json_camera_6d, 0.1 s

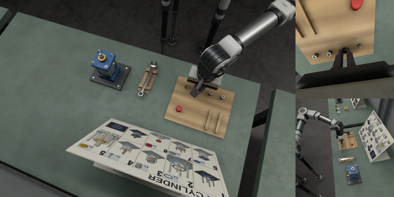R 207 -42 760, 5 32 94, -94 -31 16, 12. Base. Camera 747, -5 -33 -94
{"arm": {"position": [0.207, -0.042, 0.760], "rotation": [-0.345, 0.894, -0.287, -0.937, -0.310, 0.160], "gripper": 0.012}, "base": [0.000, 0.000, 0.000]}

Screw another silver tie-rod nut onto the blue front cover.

{"arm": {"position": [0.193, -0.056, 0.751], "rotation": [-0.303, 0.906, -0.294, -0.951, -0.271, 0.147], "gripper": 0.000}, "base": [0.000, 0.000, 0.000]}
